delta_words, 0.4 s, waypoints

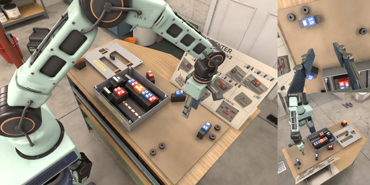R 209 636 462, -1 100 0, -72 -1 -70, 54. Base. Camera 774, -1 75 66, 100 1 0

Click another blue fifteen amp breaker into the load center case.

R right 68 down 14 near 32 ccw 1
